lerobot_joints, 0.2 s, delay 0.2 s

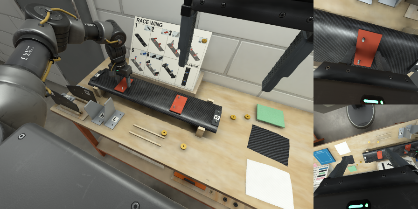R joints 144 0 -82 100 -83 55 -163, 316 22 542, 0 0 -100, 0 100 0, 110. L joints 93 43 -122 68 -63 14 118, 581 465 97, -1 0 -100, -1 100 0, 57. Torso joints 810. Base. Head 26 52. Camera 118 33 679, 55 27 -79, 44 -90 0
{"right_j1.pos": 144.4, "right_j2.pos": -0.1, "right_j3.pos": -82.3, "right_j4.pos": 100.0, "right_j5.pos": -83.5, "right_j6.pos": 54.5, "right_j7.pos": -162.5, "right_grip.pos": 100, "left_j1.pos": 93.5, "left_j2.pos": 42.7, "left_j3.pos": -122.1, "left_j4.pos": 67.9, "left_j5.pos": -63.3, "left_j6.pos": 13.5, "left_j7.pos": 118.3, "left_grip.pos": 52, "t1.pos": 810.1, "forward.pos": 0.0, "left.pos": 0.0, "turn_left.pos": 0.0, "pan.pos": 26.1, "tilt.pos": 52.0}

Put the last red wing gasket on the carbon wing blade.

{"right_j1.pos": 144.4, "right_j2.pos": -0.1, "right_j3.pos": -82.3, "right_j4.pos": 100.0, "right_j5.pos": -83.5, "right_j6.pos": 54.5, "right_j7.pos": -162.5, "right_grip.pos": 100, "left_j1.pos": 93.4, "left_j2.pos": 42.7, "left_j3.pos": -122.1, "left_j4.pos": 67.9, "left_j5.pos": -63.3, "left_j6.pos": 13.5, "left_j7.pos": 118.3, "left_grip.pos": 65, "t1.pos": 810.1, "forward.pos": 0.2, "left.pos": 0.0, "turn_left.pos": 0.0, "pan.pos": 26.0, "tilt.pos": 52.0}
